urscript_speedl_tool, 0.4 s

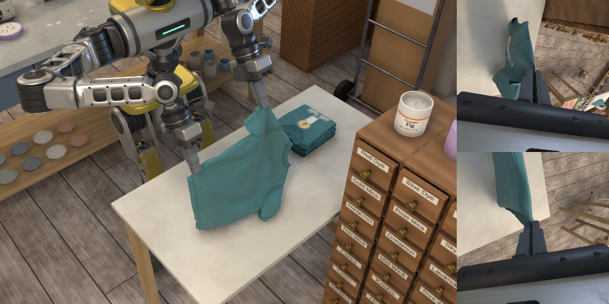R -102 875 851, 27 91 -33, 58 -42 -70, 2. L 67 801 1003, 30 88 -36, 56 -47 -68, 3. Base. Camera 1139, -2 70 72, 100 2 0

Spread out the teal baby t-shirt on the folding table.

speedl(in_tool([0.004, -0.108, 0.001, 0.09, 0.01, 0.00]), a=5) # right
rq_move(255) # right
speedl(in_tool([0.002, -0.114, -0.005, 0.07, 0.02, 0.00]), a=5) # left
rq_move(255) # left
set_base([0.000, 0.000, 0.000])
